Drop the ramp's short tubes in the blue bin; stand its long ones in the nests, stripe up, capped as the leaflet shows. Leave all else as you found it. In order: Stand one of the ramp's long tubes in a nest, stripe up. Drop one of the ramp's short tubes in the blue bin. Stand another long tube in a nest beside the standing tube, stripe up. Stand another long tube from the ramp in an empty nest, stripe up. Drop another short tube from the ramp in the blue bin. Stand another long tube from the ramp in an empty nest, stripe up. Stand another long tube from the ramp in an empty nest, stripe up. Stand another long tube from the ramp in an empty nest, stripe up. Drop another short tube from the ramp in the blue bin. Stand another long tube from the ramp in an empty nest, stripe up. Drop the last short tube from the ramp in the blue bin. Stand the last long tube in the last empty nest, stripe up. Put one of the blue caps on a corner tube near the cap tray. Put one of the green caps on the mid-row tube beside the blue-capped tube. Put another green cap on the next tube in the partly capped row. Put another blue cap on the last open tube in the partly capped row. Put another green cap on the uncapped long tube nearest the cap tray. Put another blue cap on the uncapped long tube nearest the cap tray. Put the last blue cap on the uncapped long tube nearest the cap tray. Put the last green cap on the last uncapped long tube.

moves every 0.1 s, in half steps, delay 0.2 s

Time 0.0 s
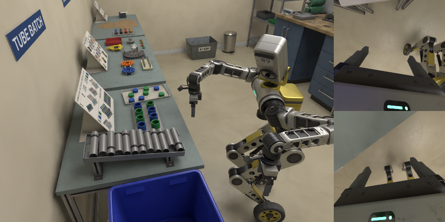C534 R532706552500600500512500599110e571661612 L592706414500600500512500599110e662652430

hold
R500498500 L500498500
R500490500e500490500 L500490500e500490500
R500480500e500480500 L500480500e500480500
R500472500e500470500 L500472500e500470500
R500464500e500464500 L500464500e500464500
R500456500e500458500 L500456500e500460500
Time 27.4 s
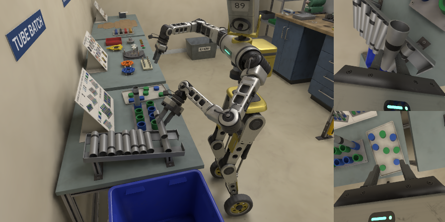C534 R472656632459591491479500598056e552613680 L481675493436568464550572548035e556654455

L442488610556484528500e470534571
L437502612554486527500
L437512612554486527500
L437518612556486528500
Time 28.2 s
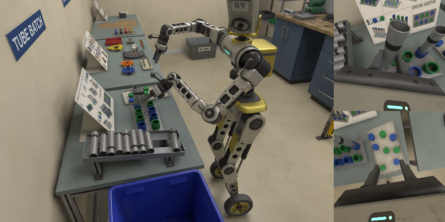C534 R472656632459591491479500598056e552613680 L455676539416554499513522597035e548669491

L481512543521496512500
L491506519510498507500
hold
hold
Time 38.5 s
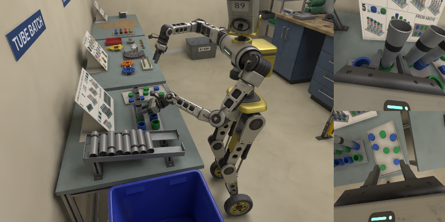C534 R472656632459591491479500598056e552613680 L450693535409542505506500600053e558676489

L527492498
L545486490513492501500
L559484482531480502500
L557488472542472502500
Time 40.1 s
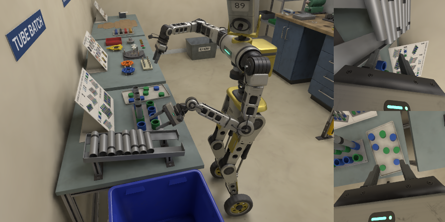C534 R472656632459591491479500598056e552613680 L477683482412544485454412513053e592688486

L512522456521486501500
L505514477511492500500
hold
hold
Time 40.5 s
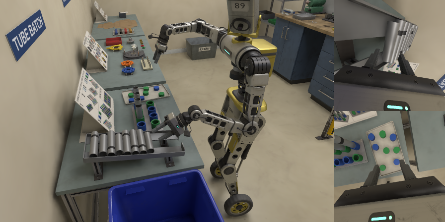C534 R472656632459591491479500598056e552613680 L480688470413547482454412491053e594688486

hold
hold
L476508496
L455518493
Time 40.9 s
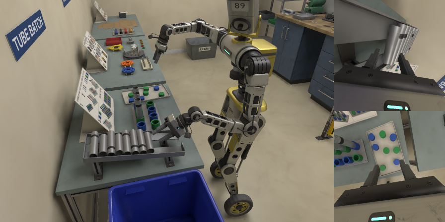C534 R472656632459591491479500598056e552613680 L480688470414547482454412490053e594688486

L450524491
L459522491
L473514494
L486508497500500500460
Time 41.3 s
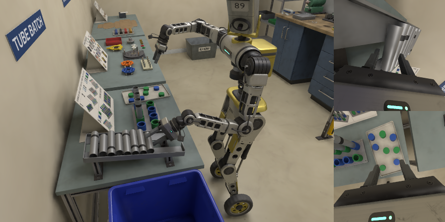C534 R472656632459591491479500598056e552613680 L470693468414547482454412490053e586687486

L494504500500500500460
L500504500499500499464
hold
L501498501
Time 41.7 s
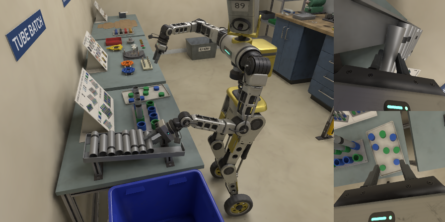C534 R472656632459591491479500598056e552613680 L468693468414547482454412491035e584687486

L504486501e503498491
L508470497
L516458477
L522454451501500499500
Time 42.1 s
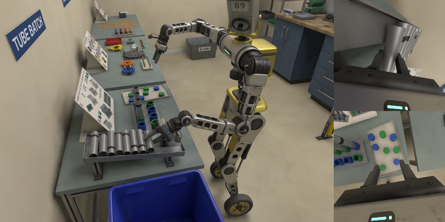C534 R472656632459591491479500598056e552613680 L469689467414547482454412491035e585686485

L525468419501500496500
L524482393501500493500
L526498383501500490500e515466418
L526508383503500489500
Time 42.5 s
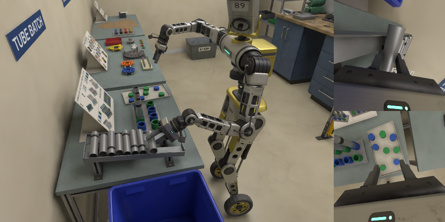C534 R472656632459591491479500598056e552613680 L474683451415550482451413490035e587682473

L524522385504500487500
L524530385503500486500
L524532385501500487500
L524530388501500490500
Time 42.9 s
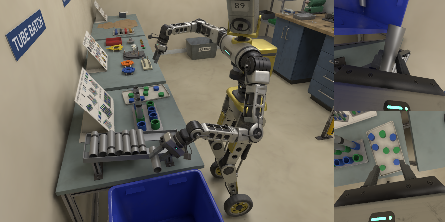C534 R472656632459591491479500598056e552613680 L480688425421559483443419488035e589674458

L520528395503500491500
L518522403501498493500
L514516430
L509510459
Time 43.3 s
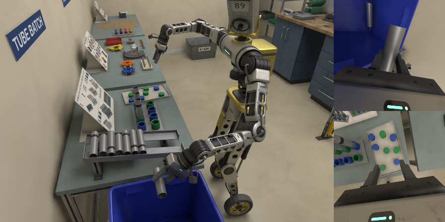C534 R472656632459591491479500598056e552613680 L485694399425564484437423487035e586666450

L504504482
L500500494
L500500500
hold
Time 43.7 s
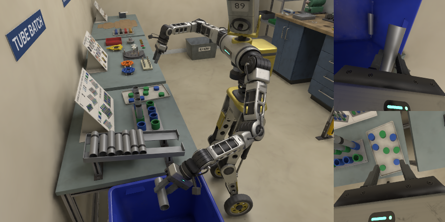C534 R472656632459591491479500598056e552613680 L485695396425564484437423487035e584664448

L500500500500500500518
hold
hold
hold
L499500504500502500500
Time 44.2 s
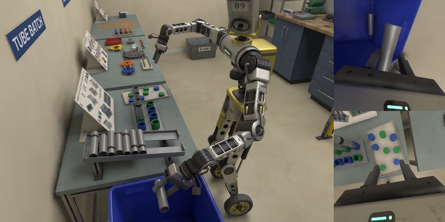C534 R472656632459591491479500598056e552613680 L485695396425564484437423487053e584664448

L496496521503506500500
L491490544507510501500
L485480580514516503500
L480472611518520504500
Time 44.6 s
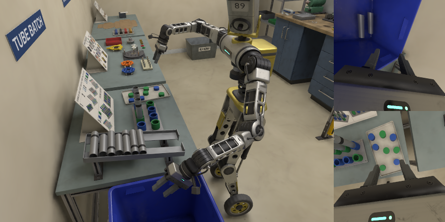C534 R472656632459591491479500598056e552613680 L484694401424564489437423488053e584665449

L476464626520524505500
L475460634521524504500e499512513
L475462636518522504500
L475470636517520502500
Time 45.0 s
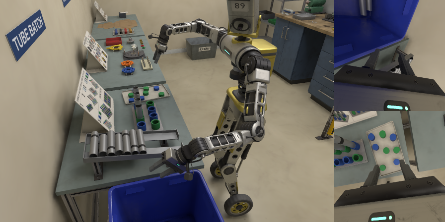C534 R472656632459591491479500598056e552613680 L480687423422562508437423487053e585668452

L475486631513516501500
L474498619509512503500
L479506588
L487508554503502500500
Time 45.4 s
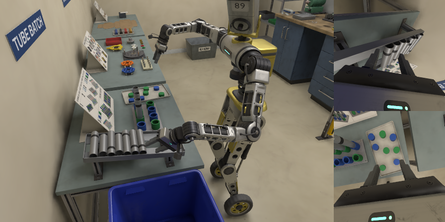C534 R472656632459591491479500598056e552613680 L474683453423559525437424487053e582673458

L495506526
hold
hold
hold
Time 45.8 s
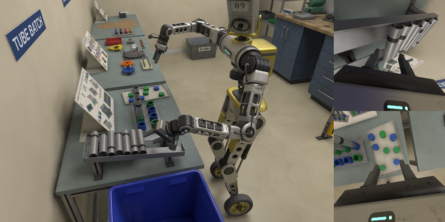C534 R472656632459591491479500598056e552613680 L472684463424559527437424487053e581675461

L478516506
L458530512
L454532517500502503500
L462528514
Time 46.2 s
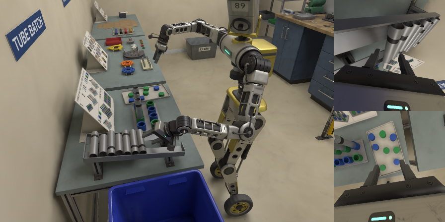C534 R472656632459591491479500598056e552613680 L467687465424559527437424487053e577675463

L475520509500500500500
L487510505500498500460
L496502502500498500460
L500502500500500500465
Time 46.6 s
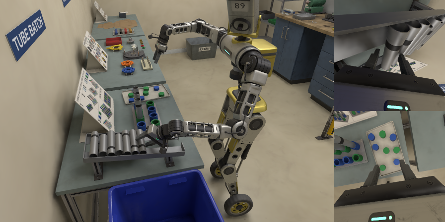C534 R472656632459591491479500598056e552613680 L461691467423558527438423487035e573675466

hold
L501500499
L506486500
L507468504497502500500
L506450520482508505500
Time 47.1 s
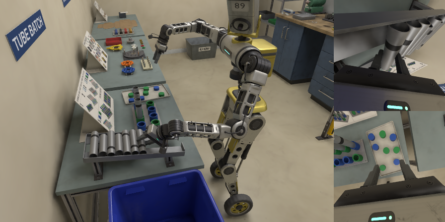C534 R472656632459591491479500598056e552613680 L461691467423558527437423487034e573675466

L502444535466516509500
L498456548454522514500
L493468554445526517500
L490478557442528517500
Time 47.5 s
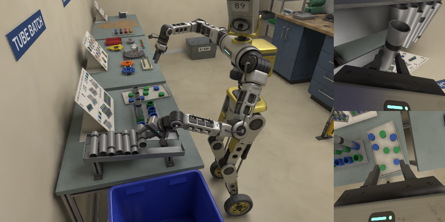C534 R472656632459591491479500598056e552613680 L462681472422559523441420507034e573673464

L490484557442528517500
L490490557442528517500
L491494558442528517500
L491496558442528517500
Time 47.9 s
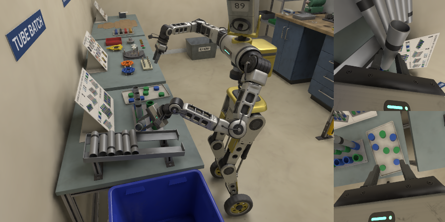C534 R472656632459591491479500598056e552613680 L460677486419557513460429558034e570672464

L491500558444528515500
L491504561444528515500
L493504565442528517500
L493508571445528517500
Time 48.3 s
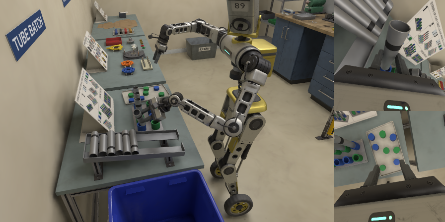C534 R472656632459591491479500598056e552613680 L458676498415551507480455587034e567672466

L492510572451526514500
L493510557463518509500e481498517
L498506540478510506500e488498513
L500504520490506504500
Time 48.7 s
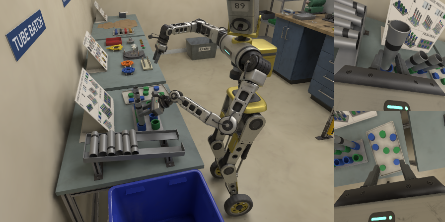C534 R472656632459591491479500598056e552613680 L456679513410544506503492600034e563672470

hold
L500502500500500500500
hold
hold
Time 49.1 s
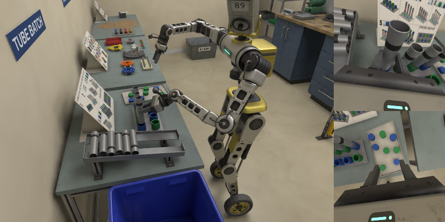C534 R472656632459591491479500598056e552613680 L456679517409542506506500600034e562672471

L497502500
L494508500500498500500
L497516500
L500522500
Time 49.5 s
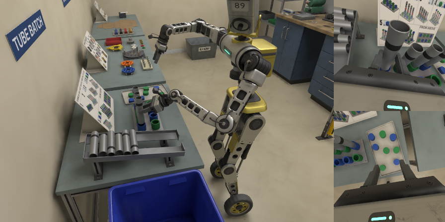C534 R472656632459591491479500598056e552613680 L456680517409542505506500600034e562672472

L501528499
L500530500
L499540499
L500534500
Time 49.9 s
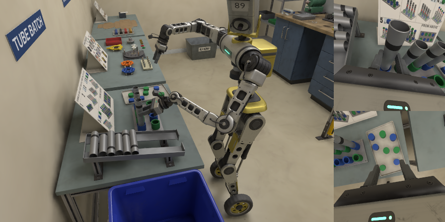C534 R472656632459591491479500598056e552613680 L456686517409542505505500600034e564674473

L500526500
L500518500
L500510500
hold
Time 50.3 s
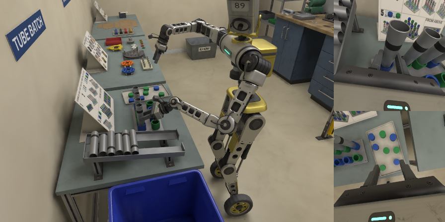C534 R472656632459591491479500598056e552613680 L455692517409542505505500600034e565676475

hold
L500504500500500500519
hold
hold
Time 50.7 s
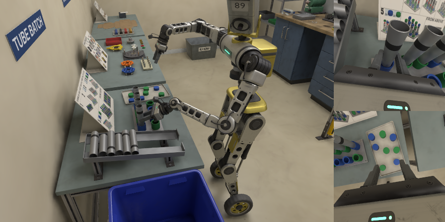C534 R472656632459591491479500598056e552613680 L456693517409542505505500600051e565676475

hold
L508494500
L524488498
L541480489510494496500
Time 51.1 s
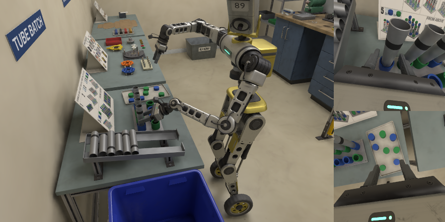C534 R472656632459591491479500598056e552613680 L456692517409542505505500600053e566676475

L555470478528486491500e536504471
L552468463544480489500e538502469
L534474453552474486500
L517482444558472483500
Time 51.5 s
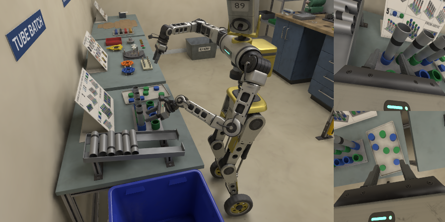C534 R472656632459591491479500598056e552613680 L468686511412547505493476597053e573677469

L506486439558472483500
L497488434558472483500
L491492428559472485500
L487494427558472483500
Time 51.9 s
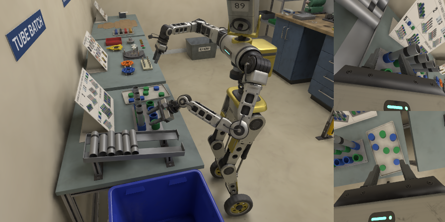C534 R472656632459591491479500598056e552613680 L468683497417555510468439573053e577677466

L486494425556472485500e495488485
L483496423556472485500
L484498421558472483500
L485500420556474485500
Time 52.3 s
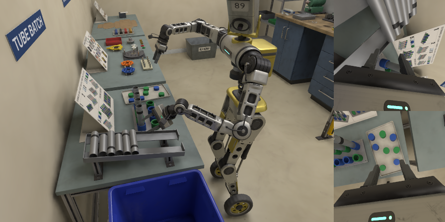C534 R472656632459591491479500598056e552613680 L466682482421559516450422537053e576674463

L488504420552474486500
L493506429542478488500
L495504451530486492500
L499504472515492495500
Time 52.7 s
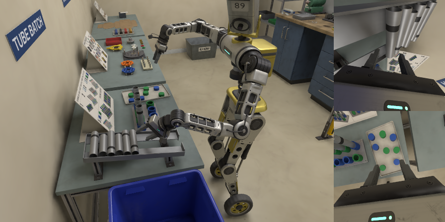C534 R472656632459591491479500598056e552613680 L463682463423559526438422492053e573672462

L500502489
hold
L500500500500500500500
hold
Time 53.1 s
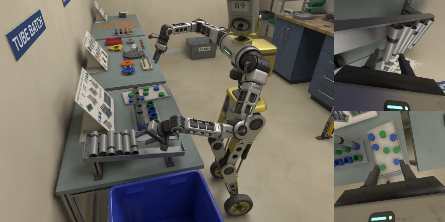C534 R472656632459591491479500598056e552613680 L463683461423558527437424487053e573671461

hold
L480516509
L459530516
L455532518
L462528514
L476518508
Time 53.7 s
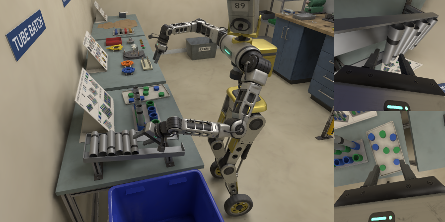C534 R472656632459591491479500598056e552613680 L457687463424559527437424487053e567671465

L489508503500500500460
L496504502500500500460
L499502501500500500460
L499502501500500500490
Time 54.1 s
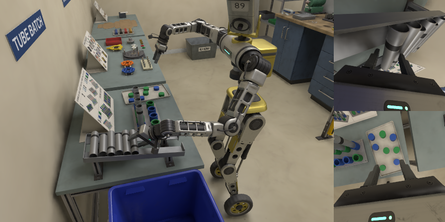C534 R472656632459591491479500598056e552613680 L453690465423558527437423487034e564670466

L500500500500500500490
L504486501500500500490
L510466504
L519440518496502502500
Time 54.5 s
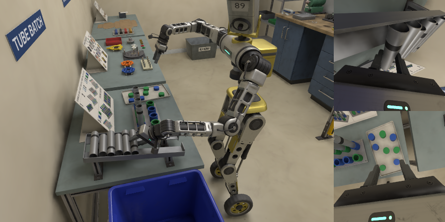C534 R472656632459591491479500598056e552613680 L453689465423558527437423487034e564670466

L528424538492506503500
L534416560486510506500
L539416578478512509500
L536424593471516511500
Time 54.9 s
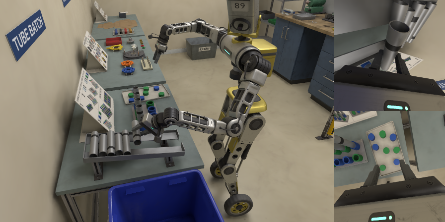C534 R472656632459591491479500598056e552613680 L460671475423558525439421497034e567671464

L532434603466520512500
L524450614462524514500
L517470621457528517500
L507496623451530520500e475498523
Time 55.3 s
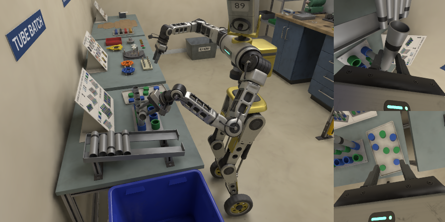C534 R472656632459591491479500598056e552613680 L466659499421557522449419529034e565670466

L500516622448532520500e475500529
L496530620447532521500e473504537
L493536620447532521500e471504542
L494538619447532521500e470500546
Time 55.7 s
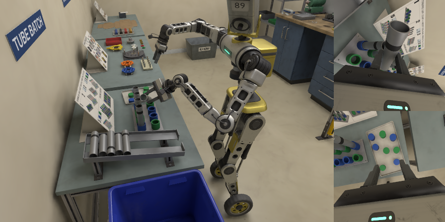C534 R472656632459591491479500598056e552613680 L466663526417553518473433569035e559670473

L496538620447532521500e469496550
L496540620447532521500e467494557
L497540619448532520500e467490560
L498538612449530518500e467486560
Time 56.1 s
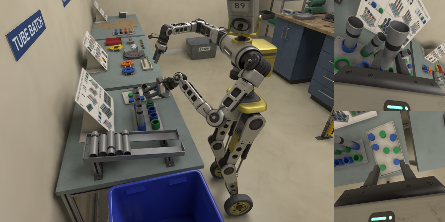C534 R472656632459591491479500598056e552613680 L465671549414547518498461592035e551670484

L498534598457526517500e472486559
L499526574466520512500e480488547
L500518550479514508500e488490533
L498508523489506503500
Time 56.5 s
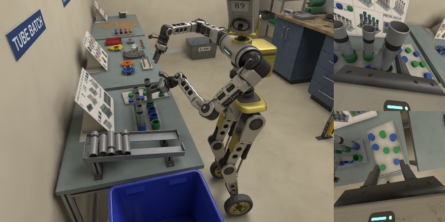C534 R472656632459591491479500598056e552613680 L464678571412543520520495598035e545667497

L500502506
hold
hold
L500504497503500500500
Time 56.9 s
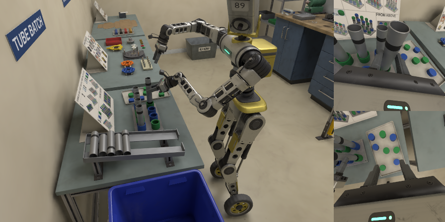C534 R472656632459591491479500598056e552613680 L464679574412542520523501597034e545666499

L500510497
L501514499
L500518500
L500524500
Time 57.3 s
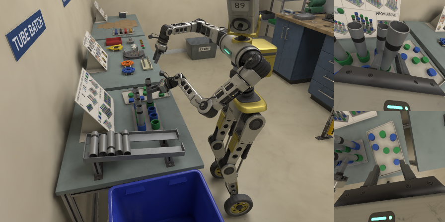C534 R472656632459591491479500598056e552613680 L464682574412542521523499597034e545667499

L500530500
L500536500
L501534501
L501528501
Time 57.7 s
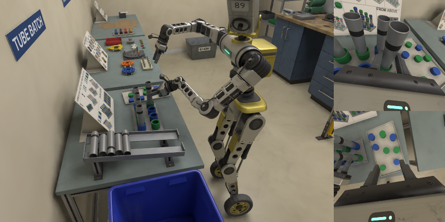C534 R472656632459591491479500598056e552613680 L464689574412542521523499597034e547669499

L501520501
hold
L500502500
hold
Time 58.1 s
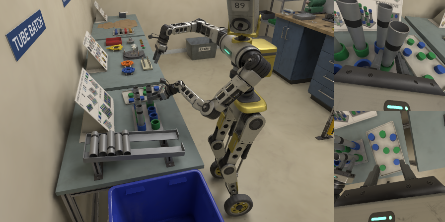C534 R472656632459591491479500598056e552613680 L464692574412542521523500597034e549670500

hold
L500502500500500500519
hold
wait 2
L508496497
